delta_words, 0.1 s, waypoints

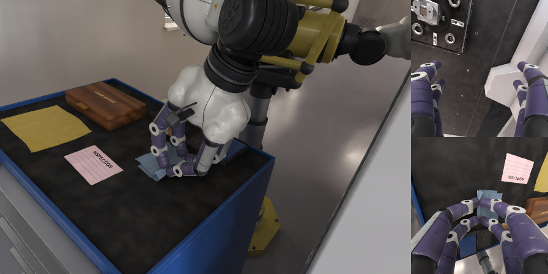R -21 378 492, -30 93 23, -75 -38 54, 0, tips 30 -10 236, 29 14 236, -29 11 236, -29 -13 236. L 902 283 401, 0 100 0, -91 0 41, 202, tips 29 117 235, 29 -117 234, -29 -117 234, -29 117 234. Camera 417, 6 54 84, 99 -10 0

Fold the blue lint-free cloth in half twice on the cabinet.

R right 1 down 2 near 2 tipnear 1t500528484i500460479m500458477r500542477 L right 0 tipaway 0
